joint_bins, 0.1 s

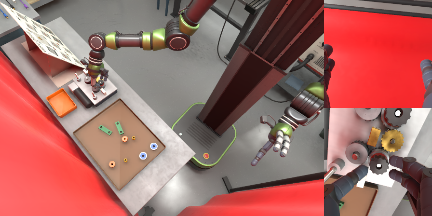R joints 49 16 70 39 -72 105, 462 -557 943, 0 0 -100, -95 -30 0, 31, tips 0 -24 145, 12 24 146, -12 24 146. L joints -7 -55 140 -11 -32 13, 359 215 1215, 100 0 7, 7 0 -100, 126, tips 0 75 145, 12 -74 147, -12 -74 147. Torso joints 840. Base. Camera 721 21 1857, -36 -24 -90, -66 74 7

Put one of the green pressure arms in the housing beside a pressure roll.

128 128 128 128 128 128 61 128 128 128 128 128 128 128 128 128 129 128 128 129 128 127 255 128 128 128 128 128 128 128 128 128 128 128 128 128
